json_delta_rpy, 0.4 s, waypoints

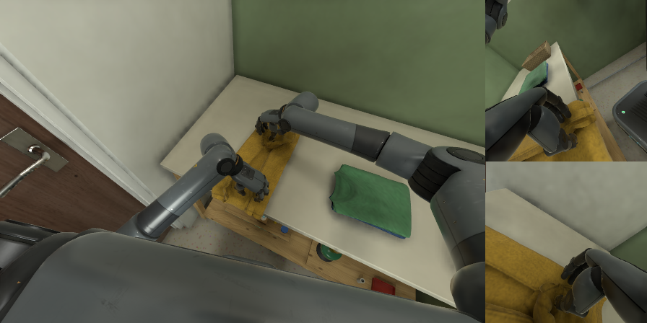R 629 20 822, 0 0 -100, 54 84 0, 31, tips 17 23 124, 26 70 125, 6 70 125, -15 70 121. L 362 37 817, 0 0 -100, 8 100 0, 30, tips 17 -23 123, 26 -70 125, 6 -70 125, -15 -70 121. Base. Head 11 57. Camera 119 14 1401, 53 11 -84, 20 -98 0

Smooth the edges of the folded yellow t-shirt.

{"right": {"position": {"x": 0.6, "y": -17.0, "z": 43.5}, "rotation": {"roll": 0.0, "pitch": -0.2, "yaw": -2.0}, "thumb": {"thumb_x": 0.0, "thumb_y": 0.1, "thumb_z": 0.0}, "index": {"index_x": 0.4, "index_y": 0.7, "index_z": -0.3}, "middle": {"middle_x": 0.0, "middle_y": 0.8, "middle_z": -0.3}, "ring": {"ring_x": 0.5, "ring_y": 0.1, "ring_z": 0.0}}, "left": {"position": {"x": 12.9, "y": 15.5, "z": 43.2}, "rotation": {"roll": 0.0, "pitch": -0.1, "yaw": 3.0}, "grip": 0.32, "thumb": {"thumb_x": -0.3, "thumb_y": 0.7, "thumb_z": 0.6}, "index": {"index_x": -0.4, "index_y": -0.2, "index_z": 0.0}, "middle": {"middle_x": 0.0, "middle_y": -0.1, "middle_z": 0.0}, "ring": {"ring_x": -0.5, "ring_y": -0.2, "ring_z": 0.0}}}
